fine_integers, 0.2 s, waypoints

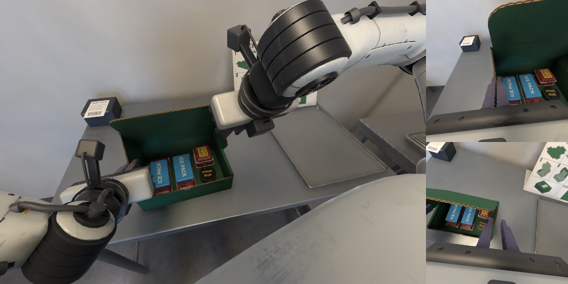R 383 -208 215, 52 -11 -85, -14 -99 4, 22. L 452 34 140, 79 -16 -59, -18 -98 1, 2. Base. Head -27 47. Camera 141 -36 492, 61 -31 -73, -46 -89 0
38347,-20842,21534,29442,-1969,8338,2198,45219,3424,14006,27083,-2425,13732,225,0,0,0,-4724,8214

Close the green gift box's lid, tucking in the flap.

37951,-23004,24051,29070,2005,7630,2198,45214,3387,13800,27146,-2443,13485,0,-7,1,-1,-4724,8214
